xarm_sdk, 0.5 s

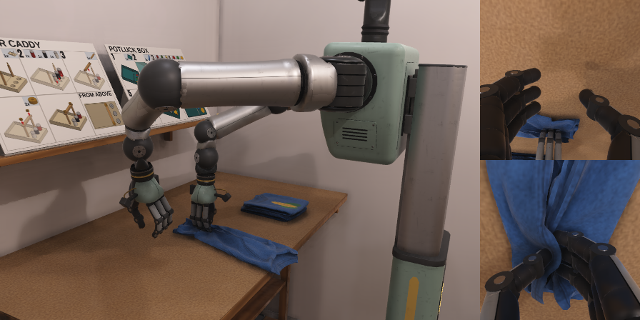R 545 -15 824, 0 1 -100, 1 100 1, 5, tips 0 -18 145, 23 0 146, 0 5 148, -23 0 146. L 556 246 910, 0 -20 -98, 100 0 0, 45, tips 0 32 145, 23 -31 147, 0 -31 147, -23 -31 146. Base. Camera -178 1139 1363, 45 -86 -22, -88 -47 4
right.set_servo_cartesian([545.4, -15.5, 824.5, 179.2, 0.1, 179.7])
right.set_gripper_position(36)
right.move_thumb(0.0, -18.0, 145.0)
right.move_index(23.0, 0.4, 146.5)
right.move_middle(0.0, 5.0, 147.8)
right.move_ring(-23.0, 0.1, 146.0)
left.set_servo_cartesian([555.8, 245.6, 910.4, 179.8, 11.7, 90.0])
left.set_gripper_position(305)
left.move_thumb(0.0, 32.2, 144.6)
left.move_index(23.0, -30.8, 146.6)
left.move_middle(0.0, -30.8, 146.8)
left.move_ring(-23.0, -30.8, 146.5)
base.move(0.0, 0.0, 0.0)

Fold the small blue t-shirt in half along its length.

right.set_servo_cartesian([545.2, -11.3, 823.4, 179.4, 0.0, 179.7])
right.set_gripper_position(0)
right.move_thumb(0.0, -12.1, 145.1)
right.move_index(23.0, 10.1, 147.1)
right.move_middle(0.0, 10.0, 146.8)
right.move_ring(-23.0, 9.9, 146.9)
left.set_servo_cartesian([555.9, 245.7, 910.4, 179.8, 11.7, 90.0])
left.set_gripper_position(304)
left.move_thumb(0.0, 32.3, 144.5)
left.move_index(23.0, -31.3, 146.8)
left.move_middle(0.0, -30.7, 146.9)
left.move_ring(-23.0, -31.3, 146.8)
